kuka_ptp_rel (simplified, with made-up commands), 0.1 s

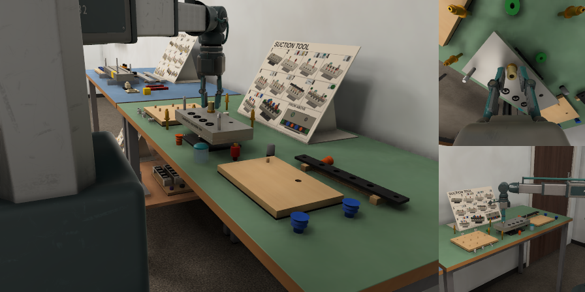R joints 47 90 137 137 0 -90 -8, 554 -534 899, 0 -1 -100, -62 -78 1, 27. Torso joints 638. Base. Camera -391 -135 1109, 86 -39 -32, -41 -91 2

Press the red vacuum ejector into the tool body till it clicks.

PTP_REL {A1 0.00, A2 0.39, A3 0.0, A4 0.0, A5 0.00, A6 -0.39, A7 0.00}
GRIP(32.9)
